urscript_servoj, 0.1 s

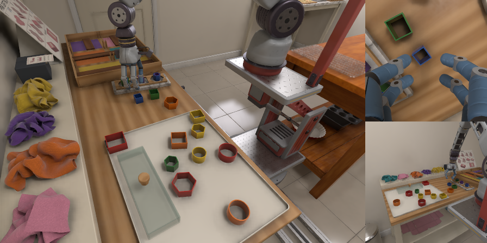R joints 22 42 105 10 37 -87, 741 -177 934, -1 11 -99, 54 84 9, 43, tips 18 -29 147, 18 29 146, -18 29 146, -18 -29 146. Torso joints 504. Base. Camera 914 527 1359, -37 -65 -67, -88 47 4
servoj([0.3813, 0.7255, 1.8295, 0.1724, 0.6430, -1.5236])
rq_move(168)
set_thumb([0.018, -0.029, 0.147])
set_index([0.018, 0.029, 0.146])
set_middle([-0.018, 0.029, 0.146])
set_ring([-0.018, -0.029, 0.146])
set_torso([0.504])
set_base([0.000, 0.000, 0.0000])

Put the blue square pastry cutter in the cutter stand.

servoj([0.3683, 0.7596, 1.7729, 0.1367, 0.6992, -1.8361])
rq_move(169)
set_base([0.000, 0.000, -0.0004])
